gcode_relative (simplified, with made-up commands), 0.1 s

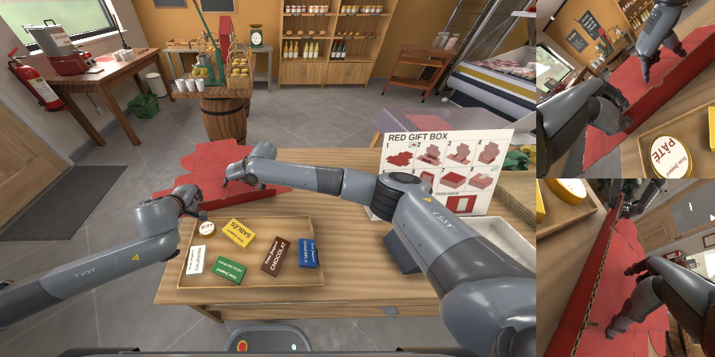R 621 119 848, 34 1 -94, 4 100 2, 71, tips 17 -13 122, 29 105 124, 6 44 75, -13 40 67. L 489 240 880, 21 2 -98, -97 -11 -21, 3, tips 18 -39 123, 25 -62 123, 6 -55 125, -13 -57 120. Base. Head 0 46. Camera 131 0 1381, 70 0 -72, 0 -100 0

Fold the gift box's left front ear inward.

T1 G91 G1 X-1.1 Y0.2 Z-0.3 A0.0 B0.0 C0.0 S71.0
T2 G91 G1 X-1.3 Y0.1 Z-0.1 A0.0 B0.0 C0.0 S0.3
